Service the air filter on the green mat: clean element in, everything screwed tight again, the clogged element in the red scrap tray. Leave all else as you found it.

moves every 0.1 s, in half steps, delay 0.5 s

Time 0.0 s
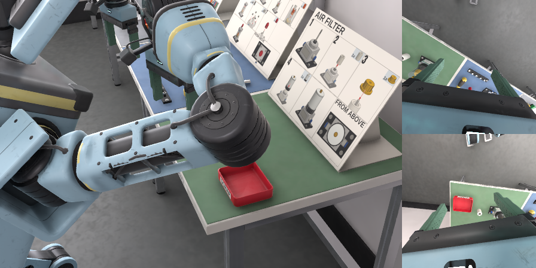C535 R482633461500600500437500578110e509596391 L445636543500600499437501578110e376593577

hold
B500500497
B498500488
B497499475
B495499462
B494499452
B493498443
B492498435
B491498429
B490498426
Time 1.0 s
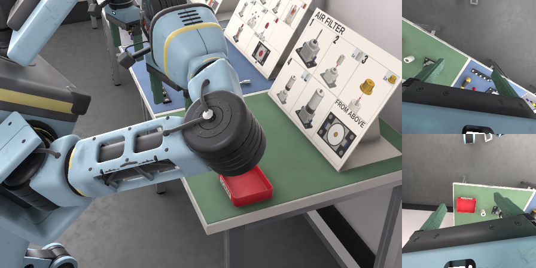C535 R482632455500600500441500581110e507596386 L449636539500600499441501581110e380593576

B490498424
B491498424
B491499427
B491499432
B492498438
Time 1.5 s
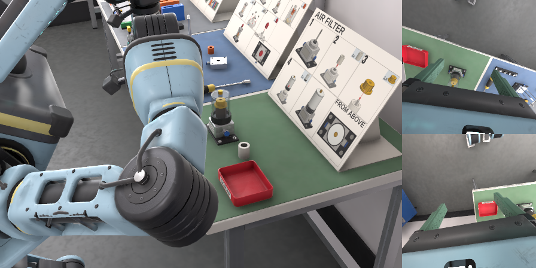C535 R479633426500600500462500593110e488596355 L468636515500600499462501593110e408593569

B494498447
B495499457
B496499468
B497499479
hold
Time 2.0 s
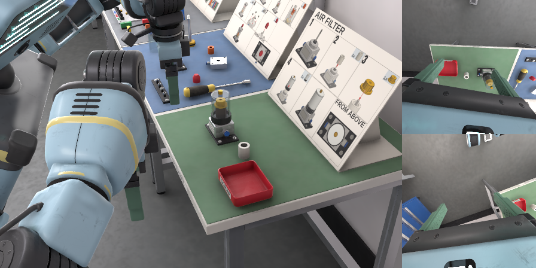C535 R469633397500600500486500599110e456597324 L480636487499600499487501599110e438593552

hold
hold
hold
hold
hold
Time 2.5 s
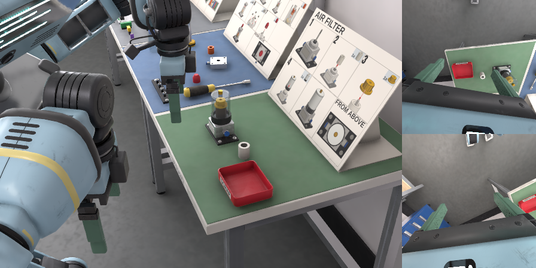C535 R459632381501600500502500600110e435596311 L484636468499600499502501600110e452593539

hold
L508506521500500500462
L516514543500498500500
L526520565
L531524580500498500500
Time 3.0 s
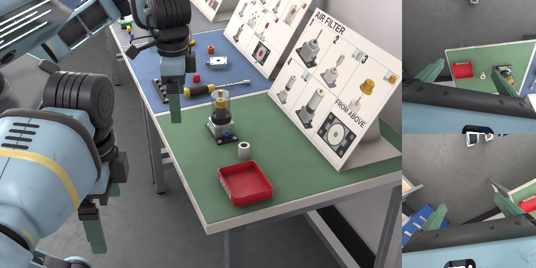C535 R459633381500600500502500600110e435596311 L484636469499600499502501600110e452593539

L535528591e471526549
L538530597502496499500e467524548
L539530601e472526540
L539532601502496499500e473530537
L540532598e477524530
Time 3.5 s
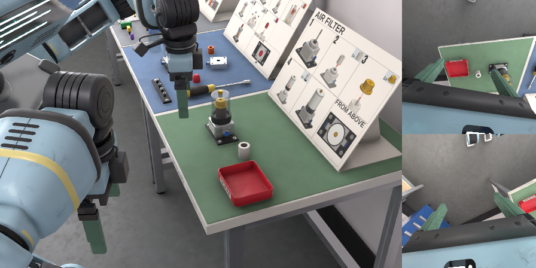C535 R459633381500600500502500600110e435596311 L488640479499600499501501600110e450597544

L539530596500498500500
L534526588500498500500
L527522575502496499500
L522516556
L516512539
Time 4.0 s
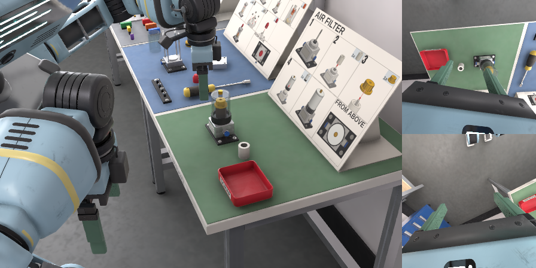C535 R459632381500600500502500600110e435596311 L499648506500600500498500600072e442605556

L509506520
L502502506
hold
hold
hold
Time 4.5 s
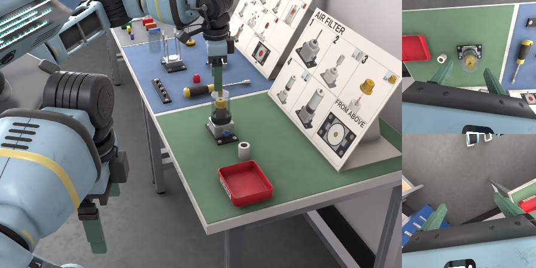C535 R459632382500600500502500600110e435597311 L506654525500600500496500600072e439610561

L505520496500502500500
L507544491500504500500
L506564493500506500500e504520501
L503572497500508500500e498522505
L500562500500506500500e498520505
L500546500500504500500e499514503
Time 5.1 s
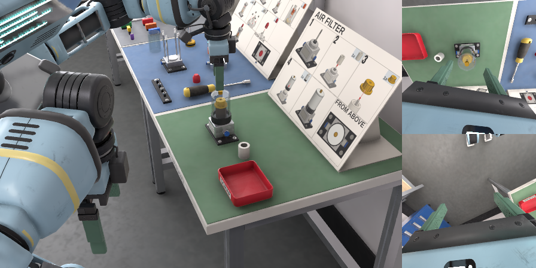C535 R459633381500600500502500600110e435597311 L508655528500600500496500600072e438610561

L500530500
L500520500500502500460
L500508500499500498460
L500502500499496498460
L500500500500496500460
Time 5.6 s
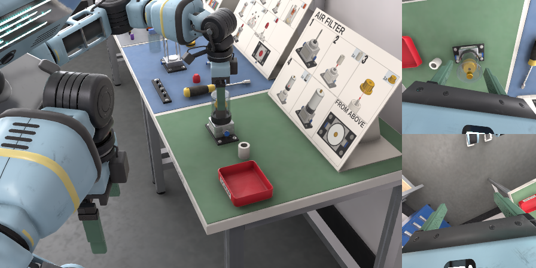C535 R459632382500600500502500600110e435596311 L509670526500600500501500600072e440615561

L500500500500498500490
L500500500500498500490
L500500500500498500490
hold
hold
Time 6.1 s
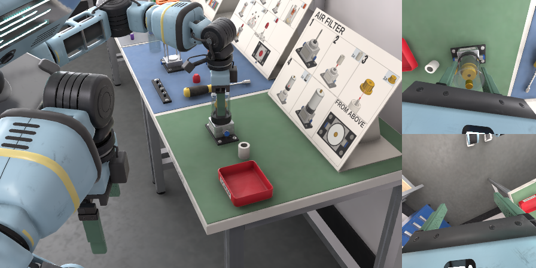C535 R459633382500600500502500600110e435596311 L509675527500600500501500600052e439617562

hold
L500500500500452500500
L500500500500404500500
L499500498500386500500e502496499
L499500498499386498500
L501500497499386498500
Re500502500 L501500497499388498500e500494500
L501500497499388498500
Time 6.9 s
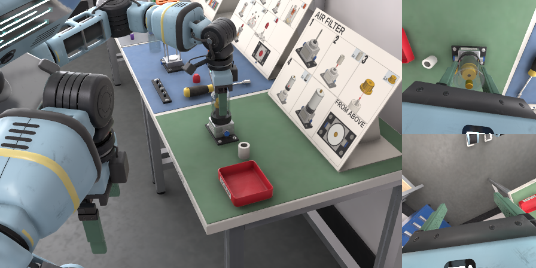C535 R459633381500600500502500600110e435596311 L509675527500600500477500597051e439617562

L501500497499388498500
L501500497499386498500
L501500497501386497500e499492498
L502500499501388497500
L502500499501388497500
